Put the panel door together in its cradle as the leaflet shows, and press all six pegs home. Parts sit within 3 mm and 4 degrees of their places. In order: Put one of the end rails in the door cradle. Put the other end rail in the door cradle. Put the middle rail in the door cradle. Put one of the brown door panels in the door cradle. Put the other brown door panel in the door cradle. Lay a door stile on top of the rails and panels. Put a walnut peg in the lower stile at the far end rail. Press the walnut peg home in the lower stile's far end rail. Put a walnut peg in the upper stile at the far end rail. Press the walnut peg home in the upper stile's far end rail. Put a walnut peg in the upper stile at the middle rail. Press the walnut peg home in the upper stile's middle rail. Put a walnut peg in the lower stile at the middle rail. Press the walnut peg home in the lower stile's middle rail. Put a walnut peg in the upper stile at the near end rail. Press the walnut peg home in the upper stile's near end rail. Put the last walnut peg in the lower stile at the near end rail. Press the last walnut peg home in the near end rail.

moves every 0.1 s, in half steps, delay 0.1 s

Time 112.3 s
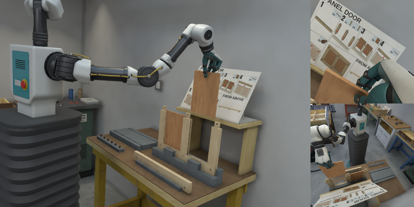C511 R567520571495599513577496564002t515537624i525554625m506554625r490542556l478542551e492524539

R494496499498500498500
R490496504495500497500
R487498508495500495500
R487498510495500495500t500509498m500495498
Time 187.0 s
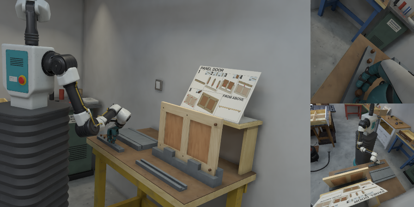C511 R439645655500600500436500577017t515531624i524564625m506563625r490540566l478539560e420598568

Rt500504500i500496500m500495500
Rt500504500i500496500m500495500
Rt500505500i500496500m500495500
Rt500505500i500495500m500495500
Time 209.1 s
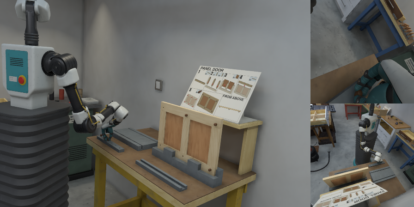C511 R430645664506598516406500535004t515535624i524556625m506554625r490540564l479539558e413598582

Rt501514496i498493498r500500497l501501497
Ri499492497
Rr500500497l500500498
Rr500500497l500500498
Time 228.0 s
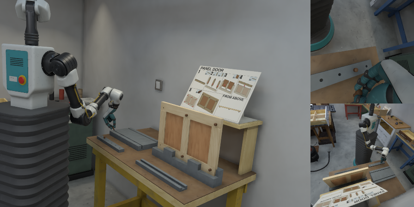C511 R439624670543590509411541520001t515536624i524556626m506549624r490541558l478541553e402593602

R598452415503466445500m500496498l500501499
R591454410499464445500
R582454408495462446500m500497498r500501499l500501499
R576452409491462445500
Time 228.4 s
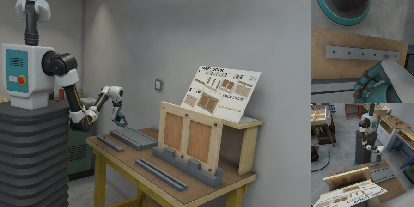C511 R460614653570567525430572501001t515536624i525555626m506548624r490542557l478542551e407598588

R569448412487464445500
R563446417483466448500
R558444424479466449500
R557446430476468449500
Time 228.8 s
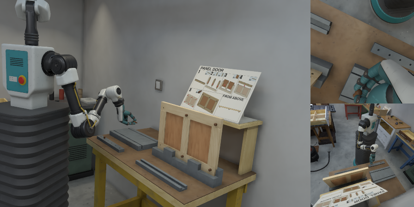C511 R475603635581541541464591479001t515536624i525555626m506548624r490542556l478542551e415600567

R556446432473470448500
R553448439470474450500
R548450448468478451500
R547450454464480451500
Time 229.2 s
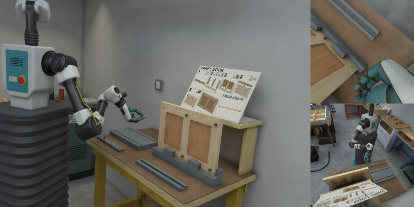C511 R487592622583521552505590457001t515536624i525555626m506548624r490542556l478542551e428591543

R546452460462482452500
R546454470462486454500t501511497m500499500r500501500
R547460480464488455500t501509497i497490496m500500501
R552468498469490460500
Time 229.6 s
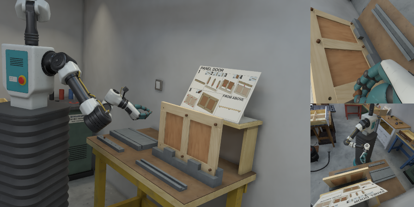C511 R497582614580508559539568438001t515536624i525555626m506548625r490543556l478542551e442575529

R555476515477494471500
R551486528487498484500t501510497m500500499
R540494532t501511497m500499499
R522498523t501513496i497489496
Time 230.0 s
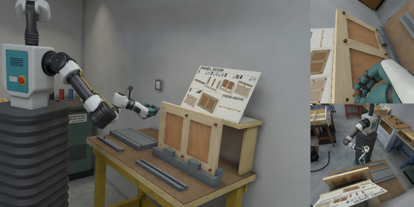C511 R508578617579502562552551432001t515535624i524555626m506548625r490543556l478542551e447570529

Rm500498499
Rt501511497m500499500
Rt501509497i497490496m500501500
hold
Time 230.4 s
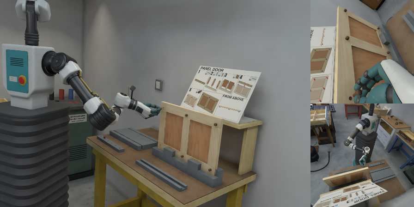C511 R510578619579502562552551432001t515536624i524555626m506548625r490543556l478542551e446573533

hold
hold
R497498507
hold
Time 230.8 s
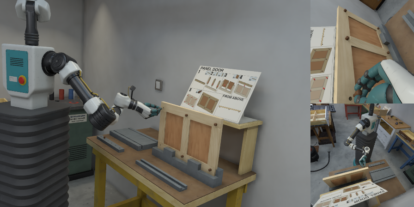C511 R510578619579502562552551432001t515536624i524556626m506548624r490543556l478542551e446573533

hold
R498498502
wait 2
R501498506
R502496510500502500500
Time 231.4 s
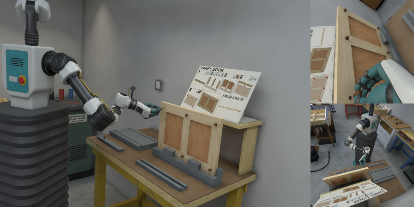C511 R510578619579502562552551432001t515536624i524556626m506548624r490543556l478542551e445574533

R504496512
R504496510500502500500
R506496509
R505498507
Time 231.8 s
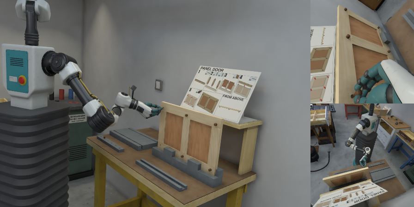C511 R512578621579502561551551431001t515536624i524556626m506548624r490543556l478542551e444577536

R505498507
R505498507
R505498507
R505498507
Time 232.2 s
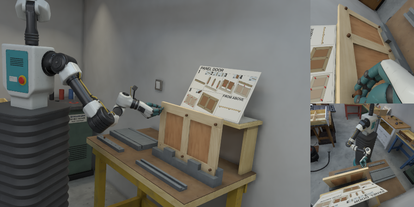C511 R513578622580502561551551431001t515536624i524556626m506548624r490543556l478542551e443578538

hold
hold
hold
R498496502
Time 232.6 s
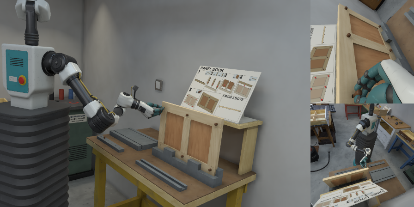C511 R514578623580502561551551431001t515536624i524556626m506548624r490543556l478542551e443579539

R501496506
R503496508
R504496510
R504496512
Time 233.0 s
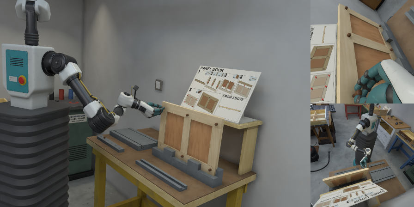C511 R515577623580502561551551431001t515536624i524556626m506548624r490543556l478542551e443579540

R506496511
R506496511
R506498511
R506498511
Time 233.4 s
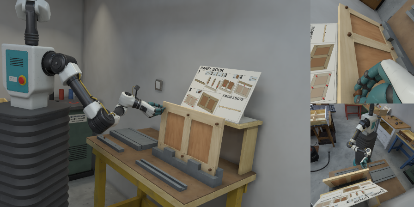C511 R516577625580502560551551431001t515536624i524556626m506549624r490543556l478542551e443581542

R506496511t501510497i498489496m500501501
R508496509t501512496i498488495m500500501
R505498507i497487495
Rt502512496
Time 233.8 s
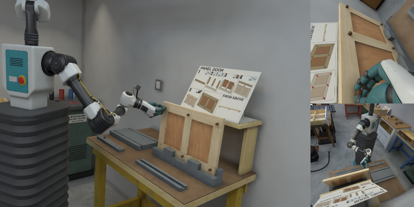C511 R517577626580502560551551431001t514536624i524555626m506548624r490543556l478542551e443581544

hold
Ri498489495
hold
Rt501506498i499494498
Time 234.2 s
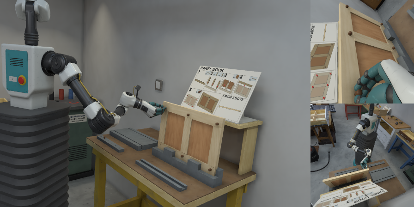C511 R517577626580502560551551431001t514536624i524555625m506548625r490543556l478542551e443581544

R499496504t499500500i499500500
Rt500498500i500503500m500502500
R496496503t500496500i500504500m500505500
Rt500490500i499511500m500514500r500499502l500499501
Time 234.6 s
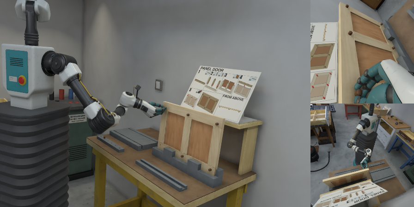C511 R517577626580502561551551431004t514534624i525558626m506549624r490543556l478542551e443581544

R494496499t501489500i498512499m500519500r500500504l501497503
R489496496t501490500i499508499m500521500r500499504l500499504
R484498490t501495500i500502500m500509501r500497504l501499503
R480498487t500500501m500501501r500498504l501499505
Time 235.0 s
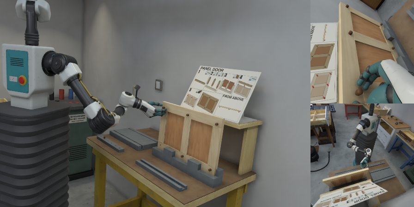C511 R516577625580502561551551431031t515523624i523569625m506570624r490542560l478540554e443581543

R477496483t500504501m500496501r500498504
R480500479t500504500i500499500r500500502l500500504
R490504477r500500502l500500502
R500508476
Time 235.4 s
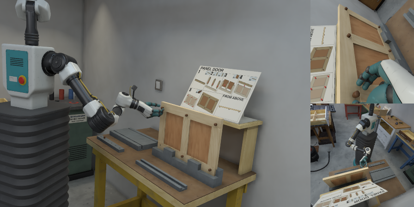C511 R512578621580502561551551431027t515526625i524568625m506568626r490540564l479539559e444578538

R507508479r500500502
R506508485
hold
hold
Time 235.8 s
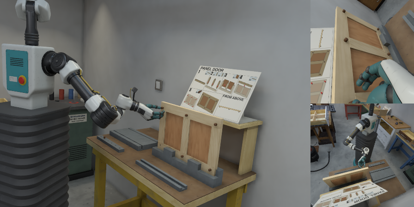C511 R513580617579502561551551431026t515526624i524567625m506567626r490540566l479539559e448570531

hold
hold
R503500504
R505500507
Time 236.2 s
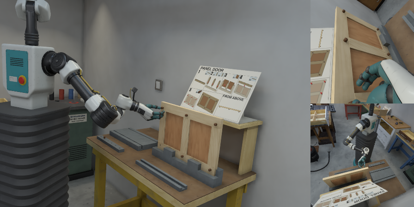C511 R513580617580502561551551431026t515526624i524567625m506567626r490540566l479539559e448570531

R506500509
R506498509
R506498509
R506498509
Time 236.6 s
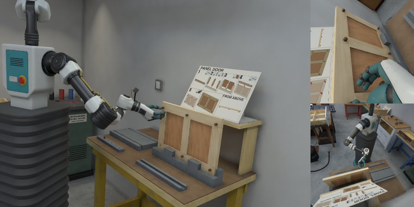C511 R515580618580502561551551431026t515526624i524567625m506567626r490540566l479539559e447572533

R508498509
R508496509
R506496509
R506498511
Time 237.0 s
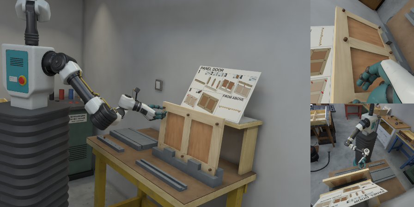C511 R517580619580502561551551431026t515526624i524567625m506567626r490540566l479539559e447573534

R508498513
R510498513
R512498512
R514498514
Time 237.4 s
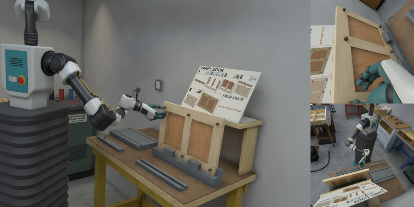C511 R518580620579502561552551431025t515527624i524567625m506567626r490540566l479539559e446575536

R515498516t500498501
R515498516t501498501
Rt501497501
R501500504500500500500
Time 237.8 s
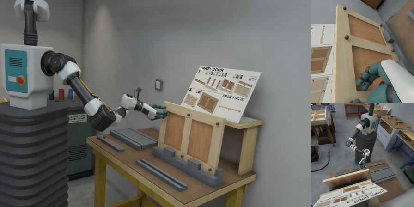C511 R519580621579501561552551431024t514528624i524567625m506567626r490540566l479539559e446576538

hold
R505498507498502500500t501496502
hold
hold
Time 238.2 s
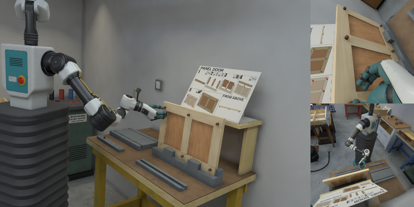C511 R518580621579501561552551431025t515527624i524567625m506567626r490540566l479539559e446575537

Rt500496501
R505498507t500493501i500502500m500502500
R489498496t500491500i500503500m500503500
R469498481
R440500465505504505500t500493500
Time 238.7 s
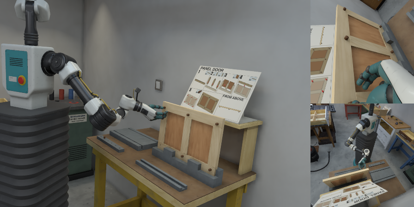C511 R517580620579502561552551431032t515522625i524570625m506570626r490540566l479539559e446575536

R416504457512506514500t500501500
R406512471523508527500t500504500
R410522492533510539500
R417530514540512548500
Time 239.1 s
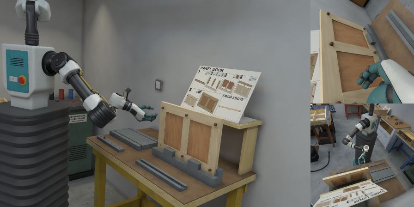C511 R501583612581506558541565436034t515522625i524570625m506570626r490540566l479539559e446569527

R428530530541514550500
R431534540539514552500
R430536546537514553500
R431536552535516553500
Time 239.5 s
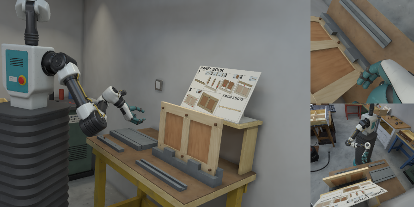C511 R486590617582520553507589456032t515523625i524570625m506570626r490540566l479539559e436581532

R430534558533520553500
R431534562531522554500
R429536564527522554500
R428538568523524555500
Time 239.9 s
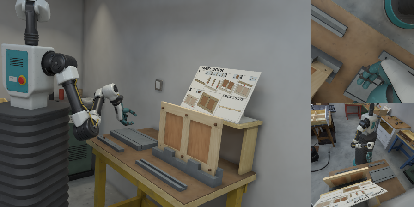C511 R472599629579539548467592480032t515523625i524570625m506570626r490540566l479539559e424594548

R426538571520524558500
R423536575514526559500
R423536577510528559500
R424536579505528558500
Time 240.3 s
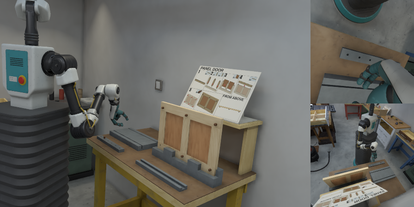C511 R456608643566564540430572501032t515523625i524570625m506570626r490540566l479539559e415600565

R426536581501528559500
R426538579497528559500
R425542575495528558500
R427548575493528558500
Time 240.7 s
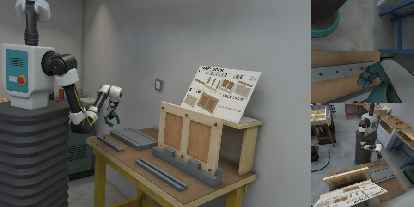C511 R439617659541587529409537518032t515523625i524570625m506570626r490540566l479539559e410599582

R433554572491526554500
R447562559491522546500
R461568545494518535500
R478566524497510521500
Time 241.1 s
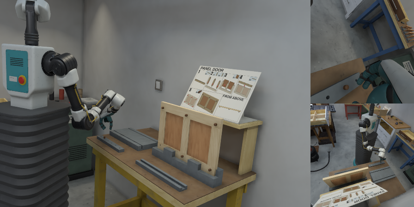C511 R425630673511598517406505533032t515523625i524570625m506570626r490540566l479539559e408597592

R491558508
R499538496
hold
hold
